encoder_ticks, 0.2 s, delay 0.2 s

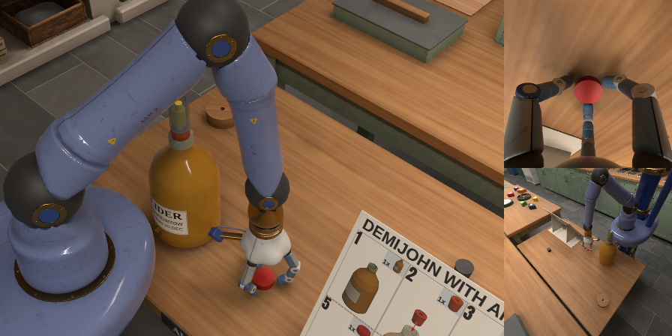R joints 28 43 -3 129 15 8 -51, 355 -174 14, 1 0 -100, 99 10 1, 50, tips 0 -35 146, 28 16 145, -28 16 146. Torso joints 518. Base. Camera -231 -662 1080, 52 47 -71, 68 -73 2
2370,2537,2018,3512,2218,2139,1471,50,0,-35,146,28,16,145,-28,16,146,518,0,0,2048

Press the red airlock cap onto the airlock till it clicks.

2368,2531,2017,3515,2218,2141,1472,21,0,-3,132,-7,-5,125,8,-4,126,518,0,0,2048
